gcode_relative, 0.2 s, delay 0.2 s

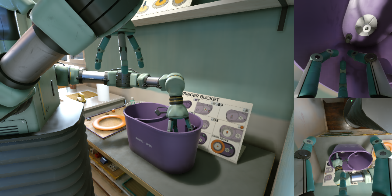R 361 -129 1280, 0 0 -100, 0 100 0, 142, tips 0 -82 147, 71 41 147, -71 41 147. L 595 -80 959, 0 -29 -96, 13 95 -29, 28, tips 0 22 147, 19 -11 147, -19 -11 146. Base. Camera 309 -641 1332, 24 93 -29, 97 -25 -1

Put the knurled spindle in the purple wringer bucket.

T2 G91 G1 X0.6 Y-0.8 Z25.0 A0.0 B0.0 C0.0 S29.4
